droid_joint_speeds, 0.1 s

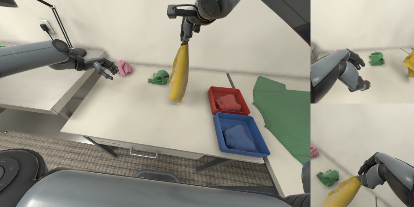R joints 85 61 -45 107 -121 86 -124, 576 -60 1147, 33 1 -94, 94 6 33, 0, tips 18 44 121, 25 59 124, 6 55 123, -14 43 56. L joints 69 100 -74 108 143 -33 8, 575 284 968, -6 -71 -71, -100 8 0, 46, tips 17 -15 124, 26 -78 125, 6 -78 125, -15 -78 121. Torso joints 568. Base. Head 6 52. Camera 125 8 1316, 61 6 -79, 10 -99 0

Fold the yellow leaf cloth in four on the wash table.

[0.00, 0.00, 0.00, 0.00, 0.00, 0.00, 0.00, 1.00, 0.000, 0.000, 0.000, 0.000, 0.000, 0.000, 0.000, 0.000, 0.000, 0.000, 0.000, 0.000, 0.00, 0.00, 0.00, 0.00, 0.00, 0.00, 0.00, 0.52, 0.000, 0.000, 0.000, 0.000, 0.000, 0.000, 0.000, 0.000, 0.000, 0.000, 0.000, 0.000, 0.000, 0.000, 0.000, 0.00, 0.00, 0.00]
